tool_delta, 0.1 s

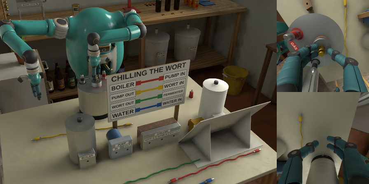R -524 904 1325, 0 100 0, -49 0 87, 21, tips 0 -20 146, 12 19 147, -12 18 146. L -222 852 1441, 0 100 0, -4 0 -100, 24, tips 0 21 146, 12 -20 146, -12 -20 147. Base. Camera 1877, 1 55 84, 100 -2 0

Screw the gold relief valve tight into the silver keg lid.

R500500500500500500501t500500500i500500500m500500500 L501500500500500447500t500500500i500499500m500500500
